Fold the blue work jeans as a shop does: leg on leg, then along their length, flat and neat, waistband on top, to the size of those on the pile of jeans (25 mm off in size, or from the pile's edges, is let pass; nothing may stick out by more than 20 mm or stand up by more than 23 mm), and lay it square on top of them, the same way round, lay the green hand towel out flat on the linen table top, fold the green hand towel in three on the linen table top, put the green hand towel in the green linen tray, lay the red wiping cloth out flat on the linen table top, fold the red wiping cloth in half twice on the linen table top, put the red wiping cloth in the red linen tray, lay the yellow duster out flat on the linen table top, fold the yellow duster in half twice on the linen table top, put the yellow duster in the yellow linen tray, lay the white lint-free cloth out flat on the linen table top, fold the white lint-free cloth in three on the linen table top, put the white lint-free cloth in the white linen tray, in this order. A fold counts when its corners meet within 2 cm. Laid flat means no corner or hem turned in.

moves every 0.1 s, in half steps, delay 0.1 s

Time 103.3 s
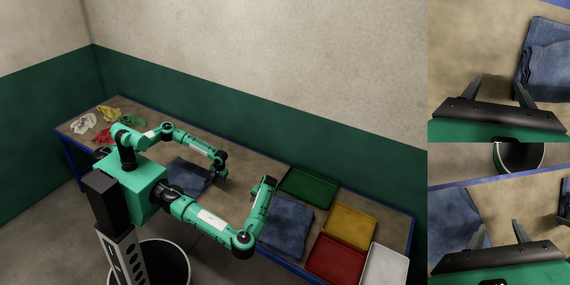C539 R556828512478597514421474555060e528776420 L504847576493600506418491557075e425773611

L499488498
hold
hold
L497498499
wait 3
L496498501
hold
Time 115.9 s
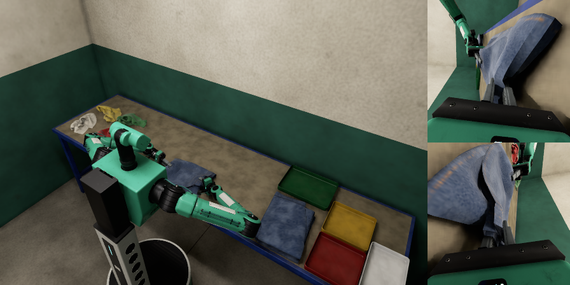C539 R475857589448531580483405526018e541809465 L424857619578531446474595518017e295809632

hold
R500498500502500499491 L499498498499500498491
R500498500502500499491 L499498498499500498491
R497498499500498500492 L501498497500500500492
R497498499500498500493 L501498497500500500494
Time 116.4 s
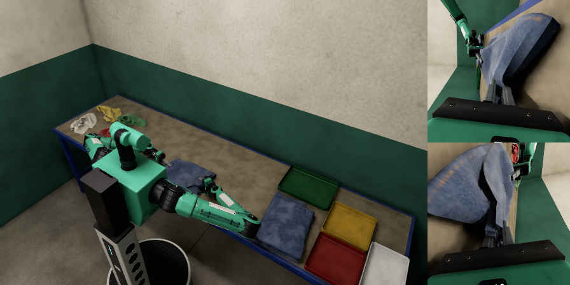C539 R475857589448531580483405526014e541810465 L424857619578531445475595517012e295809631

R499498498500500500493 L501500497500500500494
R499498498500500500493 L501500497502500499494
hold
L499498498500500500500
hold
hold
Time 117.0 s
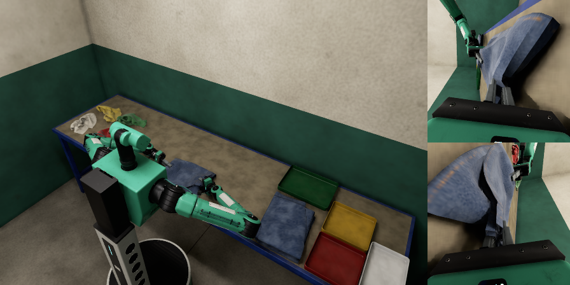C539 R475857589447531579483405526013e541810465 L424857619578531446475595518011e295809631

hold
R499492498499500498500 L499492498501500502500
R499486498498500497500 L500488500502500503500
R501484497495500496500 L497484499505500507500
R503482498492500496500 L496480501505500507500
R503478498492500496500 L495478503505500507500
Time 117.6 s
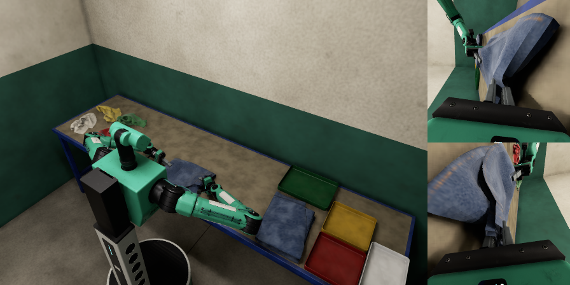C539 R475855589448534579481406528013e543804467 L424855619577534446472594519011e294807632

R502478496494500495500 L496478501506500508500
R502478496494500495500 L496478501507500507500
R504478495492500496500 L495478503506500505500
R504478495491500494500 L495478503505500507500e500476507
R505478497493500493500 L494478502505500507500
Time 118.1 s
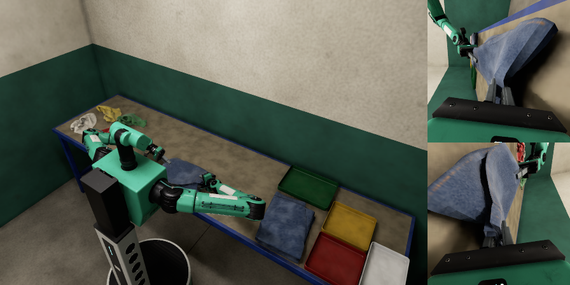C539 R476850588450541576477409534013e547786475 L423850620575542448466591524011e293802633

R503482498494500495500 L494480502505500507500
R502486496496500498500 L496486501503500505500
hold
hold
hold
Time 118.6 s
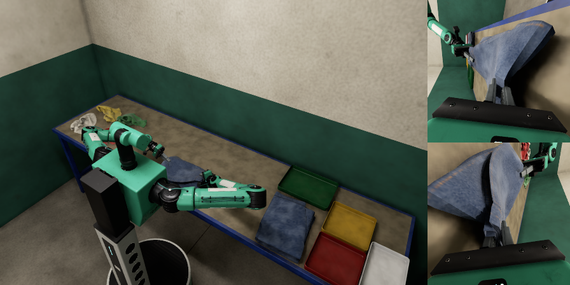C539 R477846588451547574474411539013e548774479 L422846621573547450462588527011e293797634

hold
hold
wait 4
R503486498499498498500 L502486496501498502500
R507474500496498498500 L505472494
R510462498496498498500 L509462492502498503500
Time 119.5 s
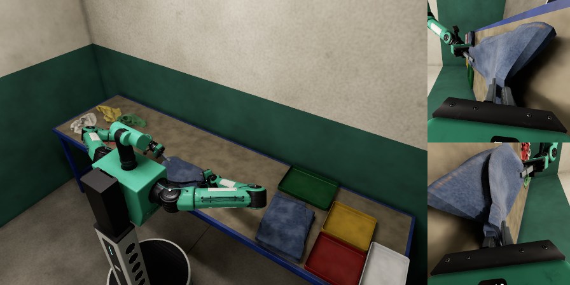C539 R478845588451547573474412539013e548773479 L423845621573548450461588527011e293797634

R512456496496496498500 L510456490503496505500
R514452495495496496500 L511454488503496505500
R515450497495494496500 L511452485502496503500
R517456496497494495500e496484476 L513456484502494503500
R522462497498492497500e499510467 L516460481502492503500e512476511
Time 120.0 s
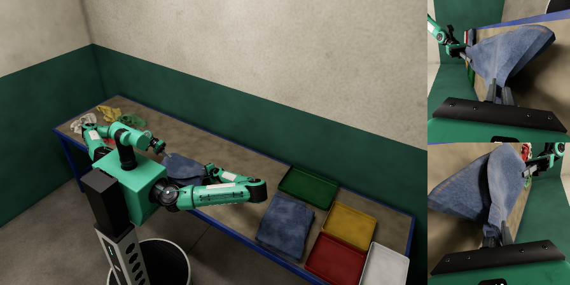C539 R482833588450552569470414542013e546760478 L426834618573551454457586527011e294792636

R534474496499488498500e503538462 L521472474502488503500
R544484496499484498500e503552466 L527484469501486502500
R547492497500484500500 L529492465500484500500
R545490498500484500500 L529492465500482500500
R542492498500484500500 L528492463501482502500
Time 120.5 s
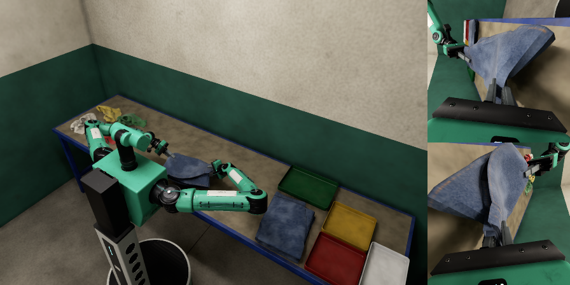C539 R492829588442553562464415539013e547768469 L433829610576553464452585523011e298788639

R543492499499484498500 L528492463501484502500
R542492498499484498500 L528492463500484500500
R540490499502482499500 L529492465500484500500
R539490500502484499500 L529492465500484500500
R539492500499484498500 L529492465500484500500e550534512
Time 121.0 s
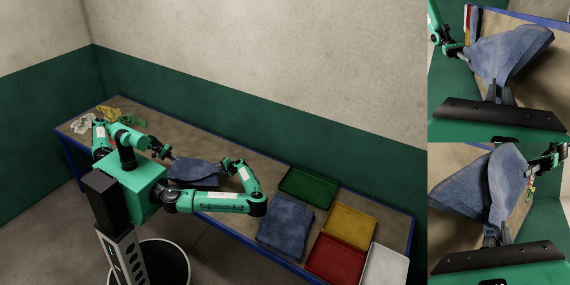C539 R503827588434554552457416533012e547773469 L442827601580554476448584516011e309788644

R539492500499484498500 L529492465500484500500e556536510
R536492499500484500500e502516520 L529492465500484500500e560542509
R533492499500484500500 L530494467500484500500e565544506
R533492499501486497500 L532494468500484500500e568542504
R534488500501486497500 L529492468500484500500e572538501
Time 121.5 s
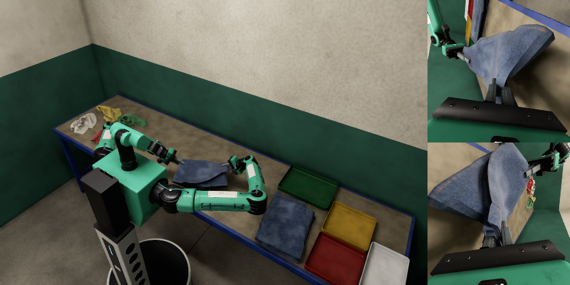C539 R514826588427554541453416527012e548775474 L451826592583555488446584508010e324798647

R534490500500484500500e502516530 L529494468501484502500e578538500
R533490502500484500500e502522530 L530494467501484502500e580534496
R532494500501486497500 L530492467500484500500e580530493
R529492499501486497500 L529492468500484500500e578528490
R529490499502486499500 L530494467500486500500e581526487
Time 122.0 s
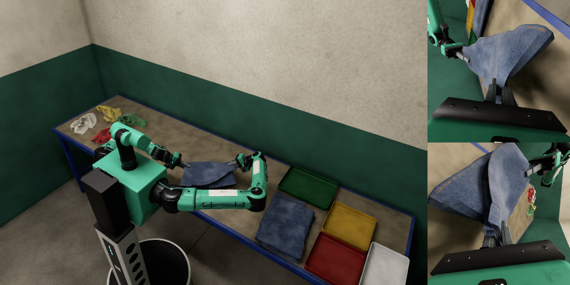C539 R523825589423555531448417520012e548777481 L460825584583555500445583500010e345807647

R527490501500484500500 L530494467500486500500e581522483
R529494499499486498500 L527494469500486500500e578520480
R522492500501488497500 L522494475500488500500e563514483
R514494500502492499500 L514496481500492500500e546508485
Re498510518 L505496489e523504491
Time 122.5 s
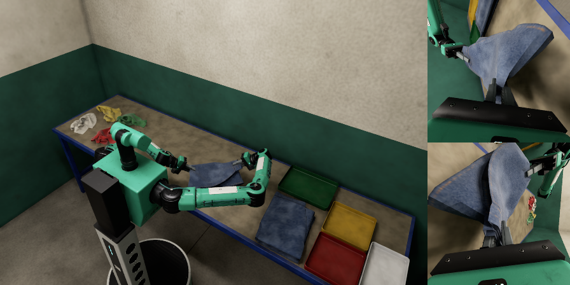C539 R531824589420556521446417514012e547778488 L469824577583555510445583493010e366813642

R499494498500498500500 L498496497500498500500e507502495
hold
hold
hold
hold
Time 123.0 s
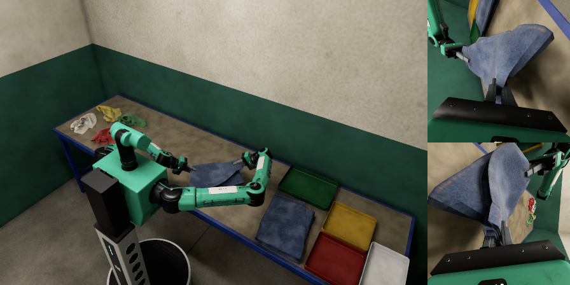C539 R531824589419556520446417513012e547778489 L469823576583555511445583492010e369814641

hold
hold
L496498498500500500500
hold
hold
L494496499
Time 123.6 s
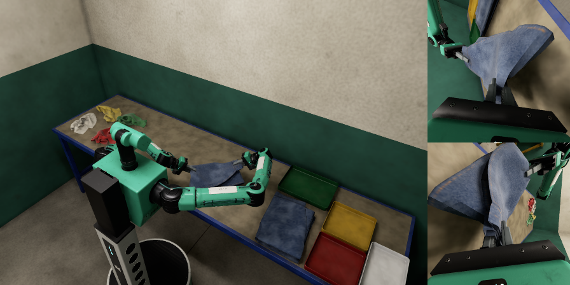C539 R531824589419556520446417513012e547778489 L469824576582556511445583493010e369814641

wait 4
B499499501
B498495503
R499496498 B496491505
B494486507
B492482510
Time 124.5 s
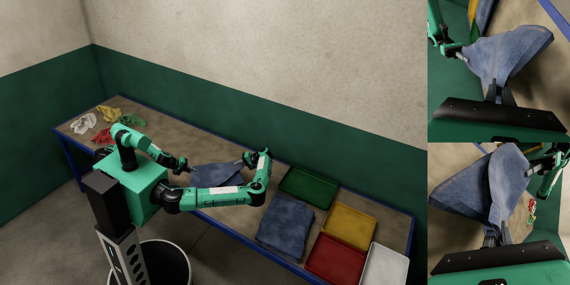C539 R532824588419556519446417513012e548778489 L470824574582555512445583492010e369814639

B490478512
B488473514
B487469517
B486466519
B484462521
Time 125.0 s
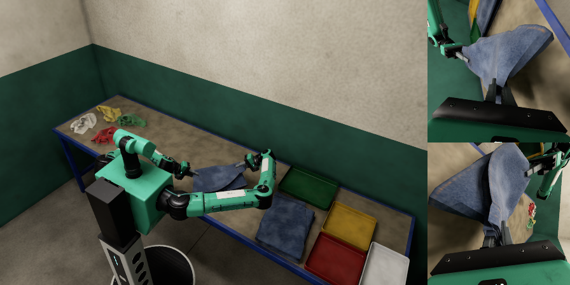C539 R535824583418556515445417510012e556778485 L474824567582555516446583490010e370814626

B482458523
B481454525
B479451527
B478449528
B477445530
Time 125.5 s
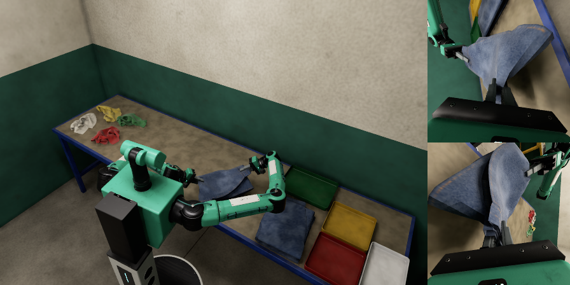C539 R542824574417556507444417505012e571778479 L483824552580556524447583484010e373814603

B477442531
B475440533
B474438534
B474436535
B473434536
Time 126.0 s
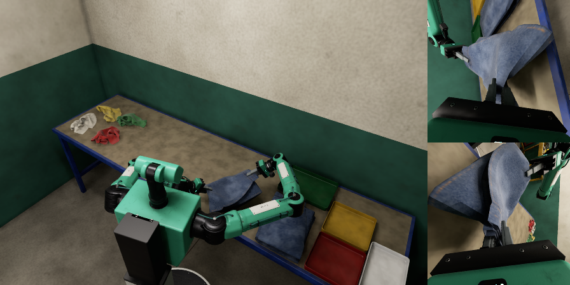C539 R551824564417556497444417498012e592778474 L495824534576555534449583478010e380814573

B473433536
B472432537
B472431538
B472430538
B472430538
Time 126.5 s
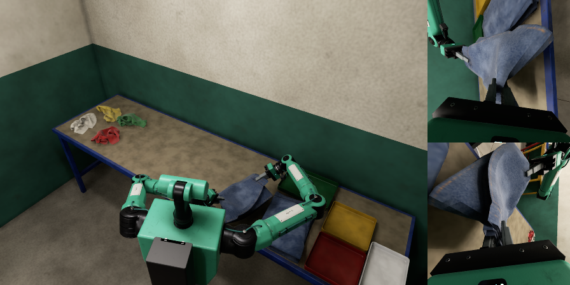C539 R564824554418556485445417490012e617778470 L513824517571555544453583471010e393814539

B471431538
B471430538
B472432537
B472431537
B473433537
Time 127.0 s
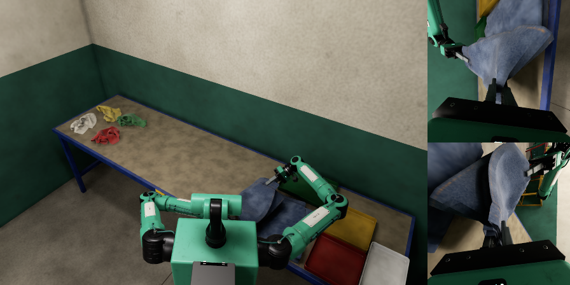C539 R578824546421556474447417482012e642778470 L533824501564555554457583464010e411814506

B474434536
B474437534
B474438534
B475441533
B477443531
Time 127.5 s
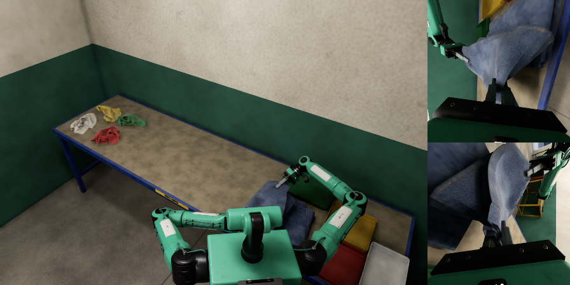C539 R592824540425556464450417476012e666778474 L553824490556555562463583459010e432814478

B478446529
B479448528
B480452526
B481456525
B482460523
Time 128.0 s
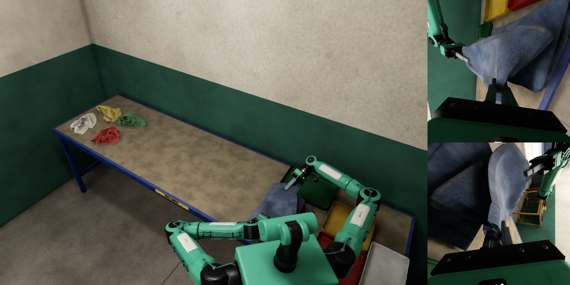C539 R603824537429556457453417471012e685778479 L569824484550556567467583456010e452814458

B484463520
B486466518
B488470516
B489474514
B490479512
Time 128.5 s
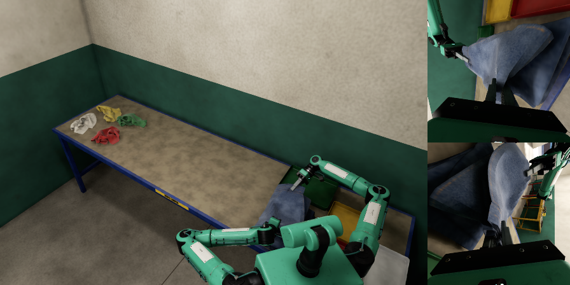C539 R612824535433556451455417467012e697778484 L582824479544556570470583453010e466814445

B492483510
B495487507
B497492504
hold
hold
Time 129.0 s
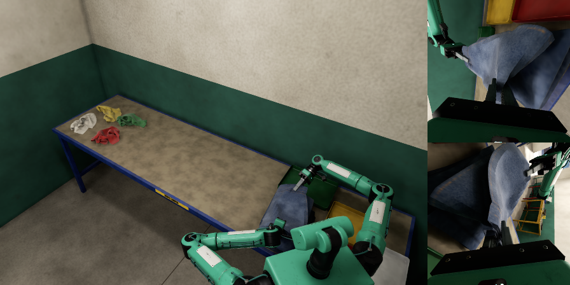C539 R615824535434556449456417466012e703778486 L587824478542556572472583452010e473814440

hold
L499498496
E495500
R501498498500500500500 E478500
E454500
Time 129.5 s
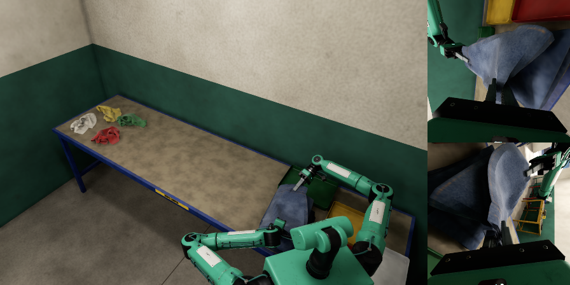C539 R615824535434556449456417466012e703778486 L587824478542556572472583452010e473814440

L497496497 E440500
E446500
hold
hold
hold
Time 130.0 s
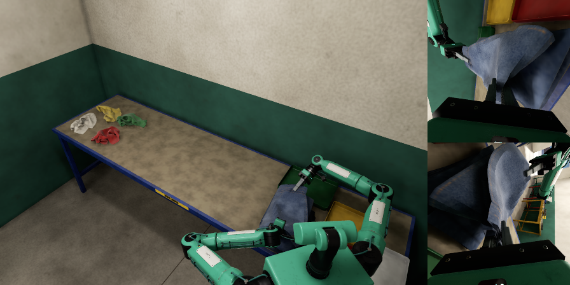C539 R615824535434556449456417466012e703778486 L587824478542556572472583452010e473814440

hold
hold
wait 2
R500500496 L498502494e500512494
R500506496 L500508492e504526488
R500512496 L500512492e506534484
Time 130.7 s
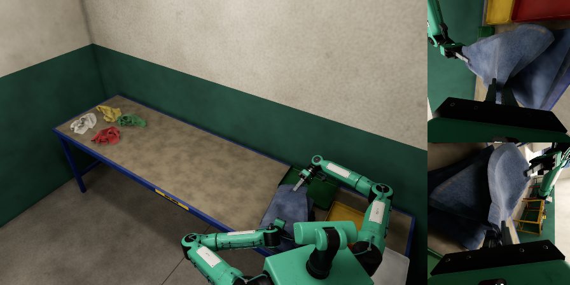C539 R615824535434556449456417466012e703779486 L587824478542556572472583452010e473815440

R498514496 L498516492500498500500e506534484
R498516496502498500500 L498518490
R498516496 L498518490
R498516496 L498518490500498500500
R498518494500498500500 L498520490
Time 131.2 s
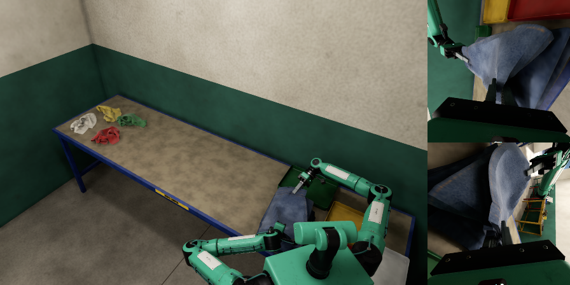C539 R615830534435556449456417465012e702781486 L587830477541556572472583452010e475823436

R500518496 L498520492
R500518496 L498520492
R500516496 L498518494
R500518496 L498520494e496508492
R500518498 L498520494e496506492
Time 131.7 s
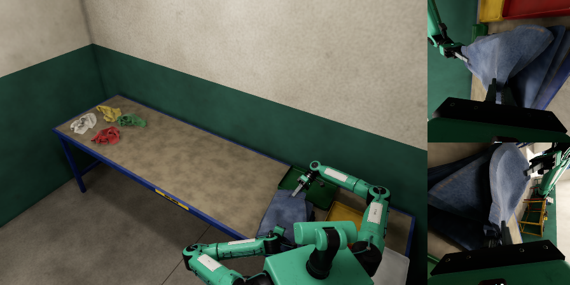C539 R615835534435556449456417465012e702783486 L587836476541556572472583452010e475827433

R500520500 L498518496e496508490
R500518500 L498520496e496508488
R500520498502498502500 L498520496
R500520498e490522504 L498520494
R500520498500500500500e490526502 L498520496e503526478
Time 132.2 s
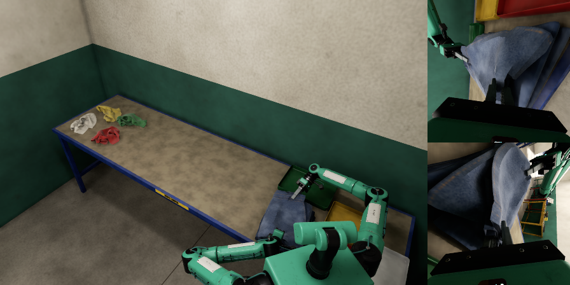C539 R615841534435556448457417465012e700786487 L587841475541556572472583452010e474829431

R498516498 L498516496e505534476
R498510498 L498512496e505528480
R498504498 Le502514488
hold
hold
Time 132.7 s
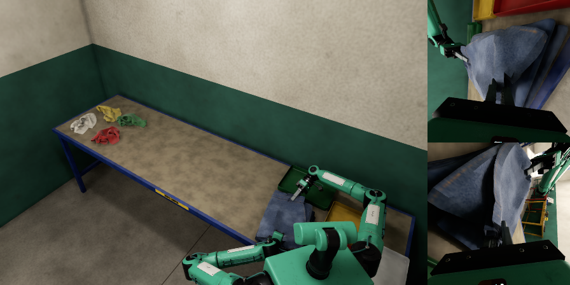C539 R615845535435556448457417465012e700790487 L587845475541556572472583452010e475836426

hold
L500500498
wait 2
R498502498 L498502498
R498504498 L498506498
R500506498500500502500 L496508498500498498500
R500508498 L496508498502498498500
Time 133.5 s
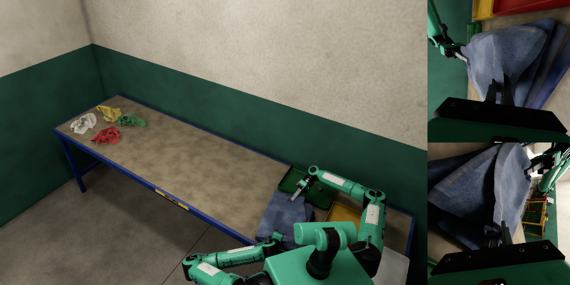C539 R615846535435555448457417465012e699790487 L587846475541555572472583452010e474836425

R498510498498498502500 L496510498502500498500
R498510498 L496510496
R500510498500500500500 L496512496502500500500
R502512496500500500500 L498512496502500500500
R504514496500500500500 L500514496
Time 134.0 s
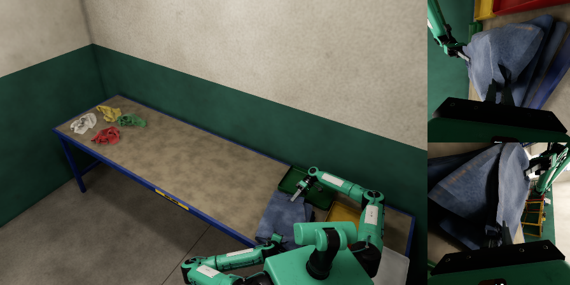C539 R615847535434553447459415467012e698792487 L586848475542552574474585455010e473838422

R504516496 L502514494
R506516494 L502516494e502500502
R508518494 L504518492e502500502
R508522494 L504518492
R508522494 L502516494
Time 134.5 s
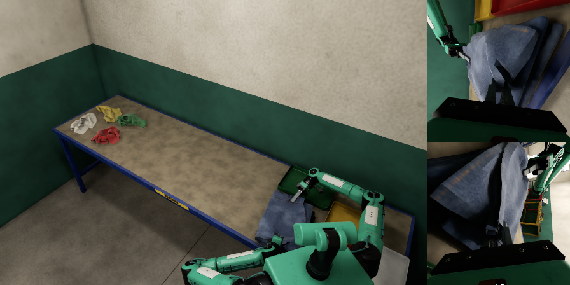C539 R616849534433551447461414467013e698793487 L587849474542551575475586456010e474839421

R508522494 L502518494
R508522494 L504518494
hold
hold
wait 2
R506516496504500490500 L502514492488500504500
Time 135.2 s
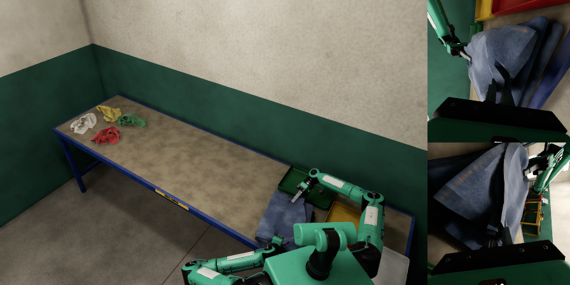C539 R616849534432551447461414467013e699794487 L587850474542550576475587457010e474840420

R508512498506500486500 L502510492484502506500
R508508498508500486500 L502506492482502507500
R508506500508500486507 L500502492484502508500
R508506500506500488500 L500502492488502506500
R504504498504500490514 L500502492490500506514
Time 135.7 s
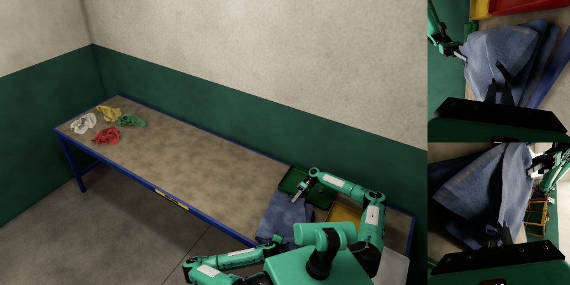C539 R617849534436557449455418464014e700792486 L587849473541557571472582450011e475838424

R504504498504500492506 L500502492492500504510
R504502498504500494504 L500502494494500504521
R502498498504500496500 L500502496
R502500498504500496513 L500504496494502504514
R502500500502500494500 L500504496
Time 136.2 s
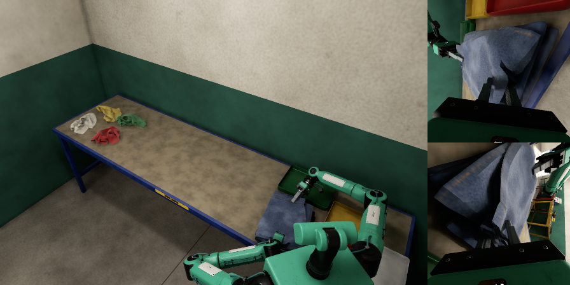C539 R617849534438561450452421463031e701790486 L587848473539561569470579447030e476837426

R504502502502500494500 L498508494492500504504
R508502508 L494506488e496492506
R512500514502500496503 L491508482
R513500518 L489506480
R513500520504502496500 L491504480496500502503
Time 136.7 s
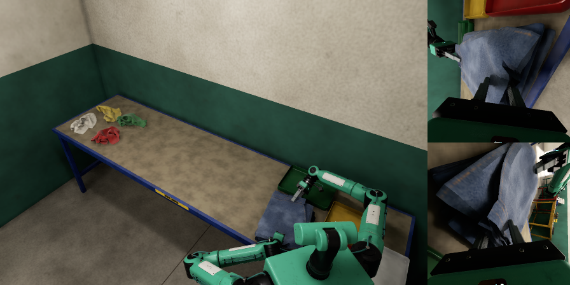C539 R618848535440563450451422461043e700789487 L587848472538563567469577445041e476835427

R511500520e488492508 L489504478494500504500
R511498520 L491500480
R511498520 L491498482
R511498518502500498505 L490498484
R511496518 L490496484498502500500
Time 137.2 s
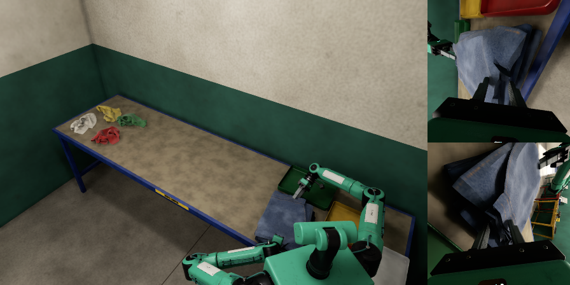C539 R621848541441564452449423460043e697788488 L584848467537566566468576443044e474835425

R510496516502500498500 L490496484498500502505
R509498518 L490496484
R510492516504500496500 L491496482498500500497
R512482512506500492500 L489486482496500502500e492488508
R516470510508500490500 L489476480494500504500e495482518
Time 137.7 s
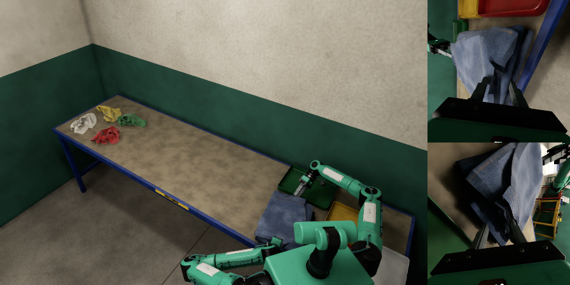C539 R624848546442565452448424460048e695788490 L582847464537567565468575442049e472835423

R518466513510500488503 L489470478494500504500e497482518
R518466513510500488500 L489470478494500504500
R518466511510500488497 L489472478494500504500
R516468508508500488500 L491474482494500504500
R510478504506500492500 L494482488
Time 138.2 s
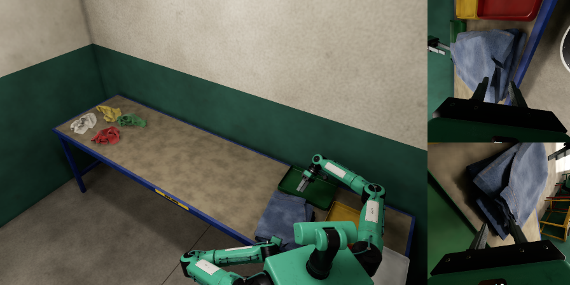C539 R629839550449575459441434453046e697781489 L579840458535572560465570437046e472831428

hold
hold
hold
L498500498
hold
hold
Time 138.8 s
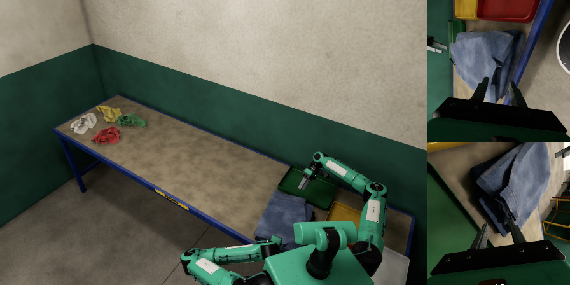C539 R630837551452578461439438452046e697780489 L578838457534573559464568436046e473830429

hold
hold
R498496496500506494500e498488502 L502496500496500502503
R496492492500514488500 L506492502492500506496
R494486488503520482500 L512488504488500508500
R494486486505524478500 L516488506484500510492e529476537
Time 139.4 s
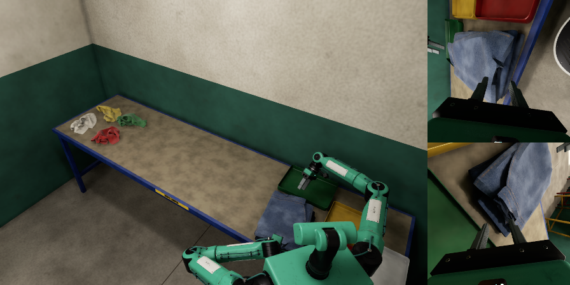C539 R630836550454581464432442456046e698777488 L579837458532576556463565433042e475829432

R494484484505526476500 L514488508484500510500e531474537
R494484484503528476503 L514486508484500510500e531478535
R494486484503526476500 L514486506484500510500
R494484486503526476495 L514486506484500510496
R494486484503526476500 L514488506484500510500
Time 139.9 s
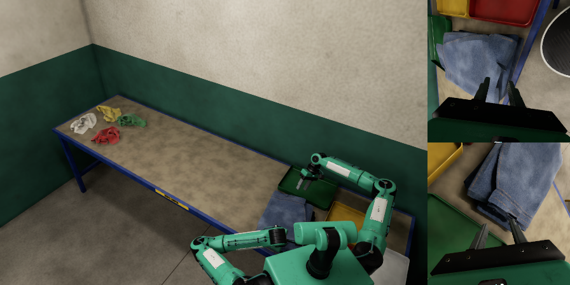C539 R629833546466591477412461473049e703770485 L584834460525587543458550424036e484824442

R494488484503526476500 L516488506484500510500
R493490482503528478500 L516492506484500510500
R493492482505528480500 L516494506484500510496e525466529
R491494482505530482500 L518496507484500510500e519448533
R491496482504532486500 L520498505484500510500e519444533
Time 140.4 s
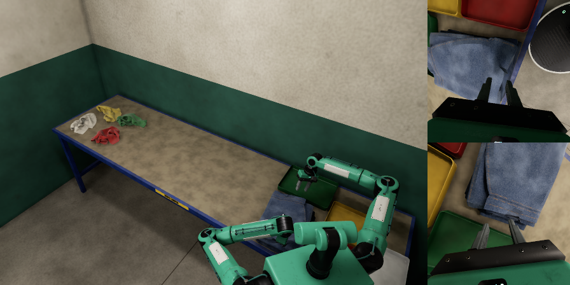C539 R628831542481597487402480497044e703764484 L588832463517594529454533418032e493818450

R491500480504532488500 L520500505484500510500e521446529
R491502480504532486500 L520502505482500509497e521446527
R489502480504532486500 L520502505482500509500e523446525
R489502482504532486500 L520504507482500509500e525452521
R491504482504532486500 L518504505484500510500e530466517
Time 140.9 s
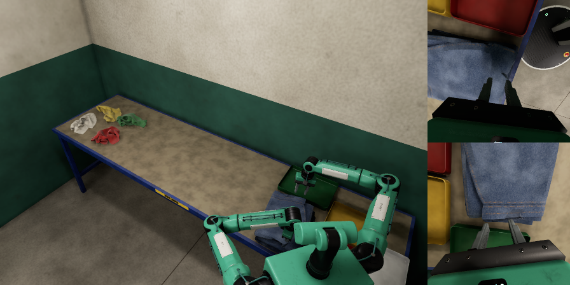C539 R625832538491599495404492527044e703760484 L594833465507599513452515414029e499803458

R492506484504532488500 L516506502484500510497e528474515
R492516484504526490500 L516514502486500508500e526488509
R492524484502520492500 L516524502490500506500e522504505
R492538488 L510538498
R496548492500504498500 L504544496
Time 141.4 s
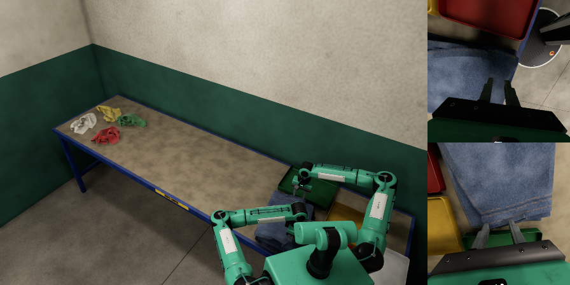C539 R623837534499600500413500549044e700757486 L599838466500600500451500413026e507797461

R498540496e490512510 L502538498
R500528496 L500528496
R500512498 L500514496
hold
R498500498
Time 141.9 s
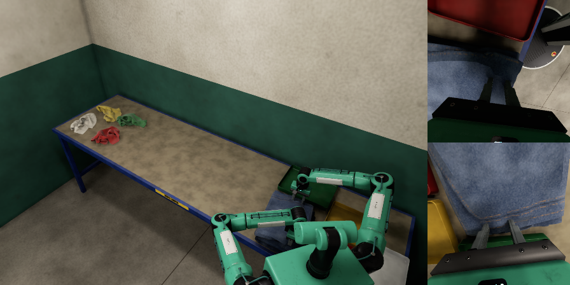C539 R623845534500600500413500549044e698761487 L599846466500600500451500413026e507802460

hold
hold
hold
L498498498
L496498498
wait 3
L498500498
R498502498 L498504498
